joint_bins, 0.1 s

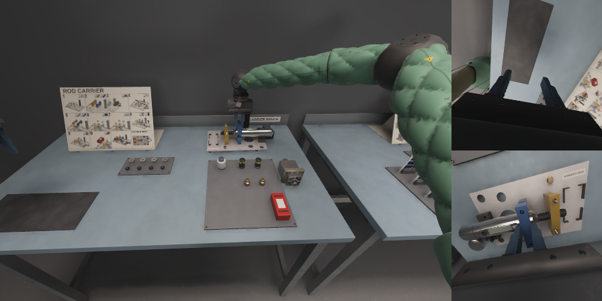R joints 107 22 -118 78 -69 73 -133, 918 -66 102, 0 0 -100, -5 100 0, 19. L joints 77 96 -64 117 97 -100 -65, 527 638 215, 0 0 -100, 100 6 0, 62. Torso joints 623. Base. Head 0 38. Camera 148 5 538, 79 0 -62, 0 -100 0

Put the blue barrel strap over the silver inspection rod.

128 128 128 129 128 127 128 0 128 128 128 128 128 128 128 143 128 128 128 128 128 128
